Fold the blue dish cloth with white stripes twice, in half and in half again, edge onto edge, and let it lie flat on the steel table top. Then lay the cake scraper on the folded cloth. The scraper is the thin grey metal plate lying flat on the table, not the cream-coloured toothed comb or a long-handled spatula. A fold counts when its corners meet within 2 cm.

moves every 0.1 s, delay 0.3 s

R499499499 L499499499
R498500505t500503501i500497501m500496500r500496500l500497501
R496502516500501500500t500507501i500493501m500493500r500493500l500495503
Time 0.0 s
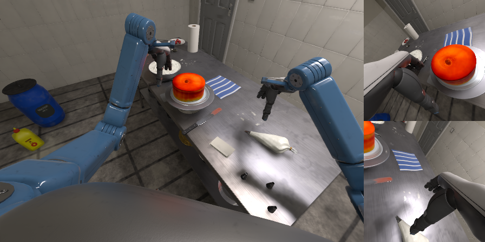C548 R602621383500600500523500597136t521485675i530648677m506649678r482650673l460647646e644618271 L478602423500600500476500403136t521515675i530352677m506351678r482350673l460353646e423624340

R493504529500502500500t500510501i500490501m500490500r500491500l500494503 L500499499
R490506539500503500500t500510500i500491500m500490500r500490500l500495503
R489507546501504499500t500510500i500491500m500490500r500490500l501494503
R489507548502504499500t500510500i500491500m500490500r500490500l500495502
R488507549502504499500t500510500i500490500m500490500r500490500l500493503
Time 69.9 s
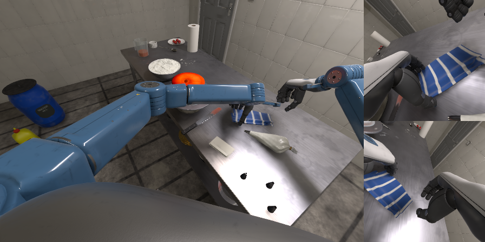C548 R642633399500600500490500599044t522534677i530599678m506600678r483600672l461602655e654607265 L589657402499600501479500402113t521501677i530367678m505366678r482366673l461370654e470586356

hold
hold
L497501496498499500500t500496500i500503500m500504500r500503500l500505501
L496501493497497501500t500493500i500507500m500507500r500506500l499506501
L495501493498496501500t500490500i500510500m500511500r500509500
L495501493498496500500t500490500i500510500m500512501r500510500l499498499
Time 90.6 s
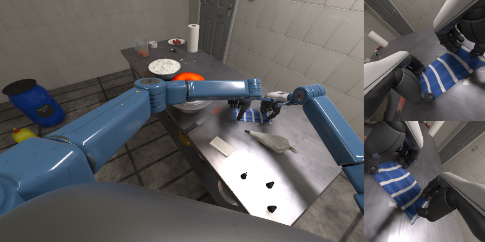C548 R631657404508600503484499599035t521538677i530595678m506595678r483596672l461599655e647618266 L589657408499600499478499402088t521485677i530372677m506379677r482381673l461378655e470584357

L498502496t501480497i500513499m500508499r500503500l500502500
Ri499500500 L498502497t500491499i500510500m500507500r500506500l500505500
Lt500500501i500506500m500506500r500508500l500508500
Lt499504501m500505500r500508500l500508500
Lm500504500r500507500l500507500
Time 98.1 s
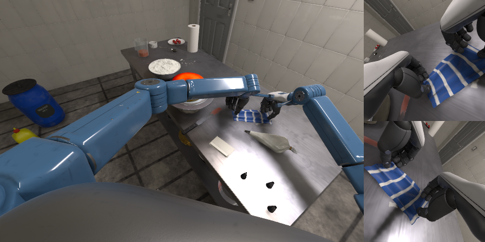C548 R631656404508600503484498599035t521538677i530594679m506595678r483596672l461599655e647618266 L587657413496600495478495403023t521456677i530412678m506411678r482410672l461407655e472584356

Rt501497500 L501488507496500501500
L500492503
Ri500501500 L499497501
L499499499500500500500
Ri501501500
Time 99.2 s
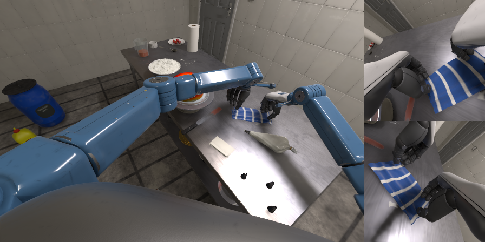C548 R631657404508600503484498599036t522538676i530595678m506595678r483596672l461599655e647618266 L589653419494599486479485403022t521455677i530411678m506412678r482410672l461408655e480580354

Lt501492498i500504499m500502499r500504500
Lt500499500i500502500m500502500
Lt500501500i500501500
hold
Ri500500501
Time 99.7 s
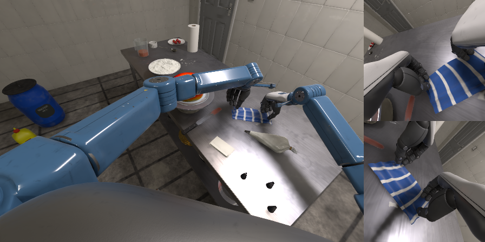C548 R631656404508600503484499599035t521538677i530595678m506595678r483596672l461599655e647618266 L589653419494599486479485403005t522446676i530420678m506419678r482419673l461417655e480580354

hold
hold
Ri500500499
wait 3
Rt500497500 L501505502500500499500
Ri500501501 L503511504501500498500
L503509502501500498500
L501502500
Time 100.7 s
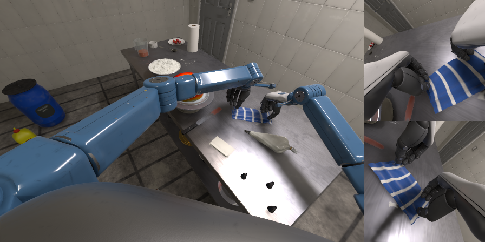C548 R631656404508600503484499599035t521538677i530594678m506595678r483596672l461599655e647618266 L589653419494599486479485403005t522447676i530420678m506420678r482419673l461417655e480580354

hold
hold
Rt500498501
L499500499
L499501499
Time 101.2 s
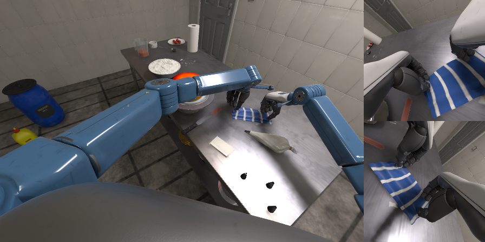C548 R630657404508600503484498599035t521538676i530594678m506595678r483596672l461599655e647618266 L590657421496599487478486403005t522447676i530420678m506420678r482419673l461417655e482582353

L498502499
L498502499
hold
Ri500502500 L499502498
Li500498501
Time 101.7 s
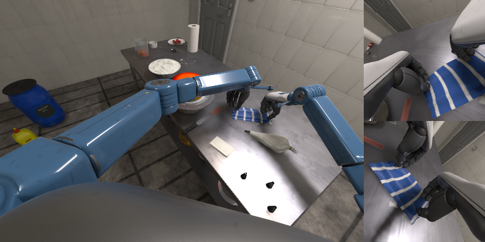C548 R631656404508600503484498599035t521538677i530594678m506595678r483596672l461599655e647618266 L590657421496599487478487403004t522447676i530421678m506421678r482419673l461417655e481582353

hold
L498502498m499499500
L497502494i500497501
L495502490
L495501487i500497501
Rt501498500i501501500 L494501487m501500500
L494501487
L495501488
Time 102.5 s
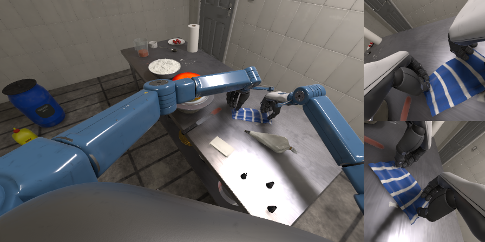C548 R631657404508600503484499599035t521538677i530595678m506595678r483596672l461599655e647618266 L590657419496599488478487403005t522447676i530421678m505420678r482419673l461417655e479583354

Ri500500501 L497501492
hold
Rt500498501 L498501499
hold
Ri499501500 L498502498500500500500
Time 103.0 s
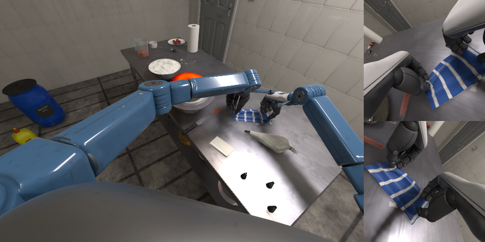C548 R631657404508600503484499599036t521538676i530595678m506595678r483596672l461599655e647618266 L588657414496599488478487403006t522447676i530420678m506420678r482419673l461417655e475585355

L497504497505500499500
L497505495511500498500i501499500
Rt501498501 L497507493515500497500
L497507493516500497500
L497508494515500497500
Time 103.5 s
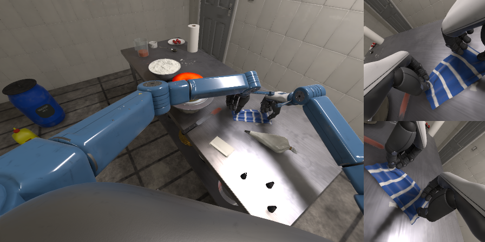C548 R631657404508600503484498599035t521538677i529595678m506595678r483596672l461599655e647618266 L588657413498600493478492403005t522447676i530421678m506420678r482419673l461417655e474585355

L497510495513500497500t500501501i499501500
Ri501500500 L497510498508500498500
L497510500t500505502
Lt500509503
Rt501497500 Lt500511503
